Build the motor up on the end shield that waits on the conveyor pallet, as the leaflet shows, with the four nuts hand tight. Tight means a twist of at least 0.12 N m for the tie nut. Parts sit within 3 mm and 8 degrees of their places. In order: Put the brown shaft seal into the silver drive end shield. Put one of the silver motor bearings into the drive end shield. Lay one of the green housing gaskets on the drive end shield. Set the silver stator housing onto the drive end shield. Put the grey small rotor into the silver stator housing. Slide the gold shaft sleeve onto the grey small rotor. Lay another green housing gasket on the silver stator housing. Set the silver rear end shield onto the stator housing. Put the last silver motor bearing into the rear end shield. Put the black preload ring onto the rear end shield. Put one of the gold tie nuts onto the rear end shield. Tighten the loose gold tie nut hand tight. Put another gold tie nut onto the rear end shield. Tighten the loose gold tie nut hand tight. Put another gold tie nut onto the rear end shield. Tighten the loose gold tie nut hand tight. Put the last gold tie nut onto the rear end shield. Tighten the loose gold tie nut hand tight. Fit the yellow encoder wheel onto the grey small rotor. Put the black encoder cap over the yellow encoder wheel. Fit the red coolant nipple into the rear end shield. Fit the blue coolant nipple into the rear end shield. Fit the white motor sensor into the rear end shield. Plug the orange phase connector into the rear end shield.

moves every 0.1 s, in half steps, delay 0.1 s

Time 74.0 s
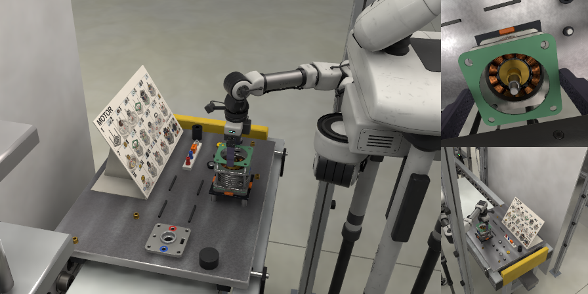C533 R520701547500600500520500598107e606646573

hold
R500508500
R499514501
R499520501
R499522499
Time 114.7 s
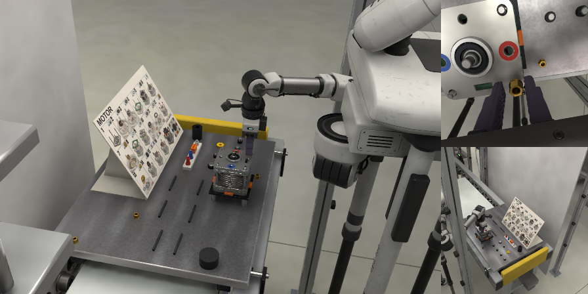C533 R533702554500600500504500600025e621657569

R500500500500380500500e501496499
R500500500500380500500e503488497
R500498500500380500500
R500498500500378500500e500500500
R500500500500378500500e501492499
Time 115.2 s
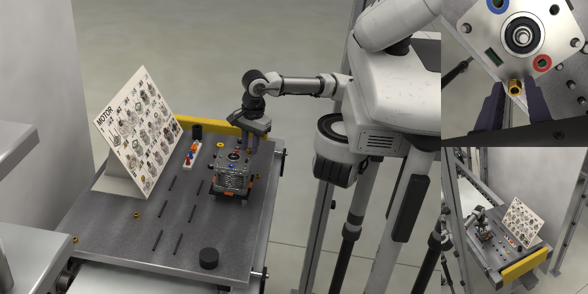C533 R532702554500600500413500550025e621656569

R500500500500380500500
R500500500500380500500e497518503
R500500500500378500500e501494499
R500500500501378499500
R500500500501388499500e497508503
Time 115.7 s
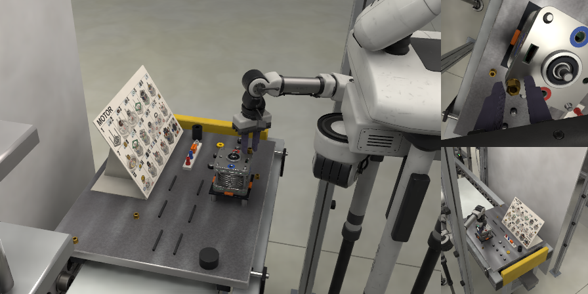C533 R532702554500600500416500446025e621656569

R500500500500428500500
R500500500500472500500
R500500500
hold
R500500500500500500475
hold
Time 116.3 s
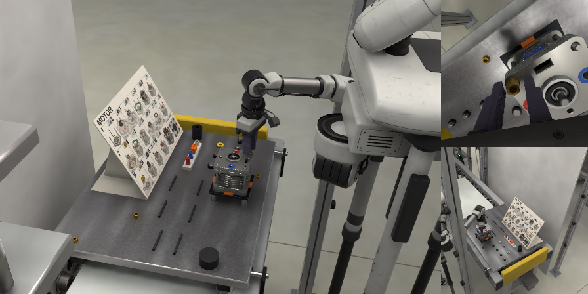C533 R532702554500600501447500415025e621658569

hold
hold
hold
hold
R499500499500508500500
R499500499499548501500
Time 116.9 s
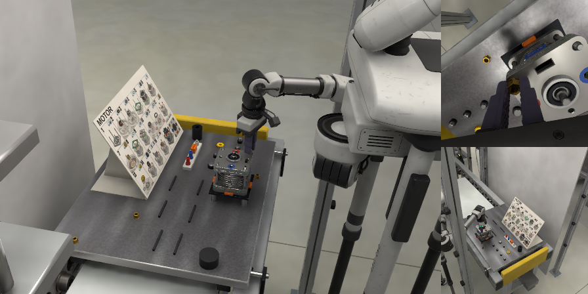C533 R533702554500600501445501417014e621658569

R499500499499592501500
R499500499500616500500
R499500499500620500500
R499500499499622501500
R499500499499622501500
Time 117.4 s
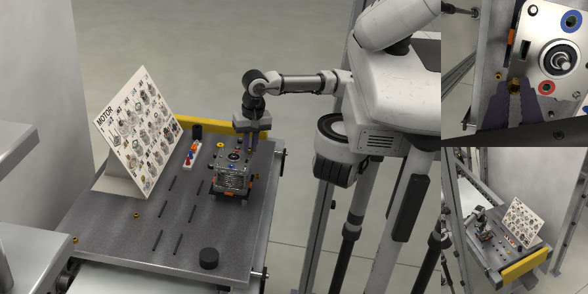C533 R533702555500600501400500498014e622650567

R499500499499620501500
R499500499500620500500
R499500499500620500500
R499498499500620503500
R499498499500620503500e503488494
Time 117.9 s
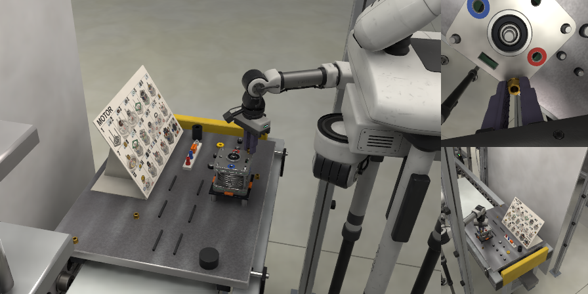C533 R533702555500600500452500588014e623640565

R499498499500622500500e497494500
R499498499500622500500e499498501
R499498499500620500500e501502501
R499498499499620501500
R497498500500620500500e499500501
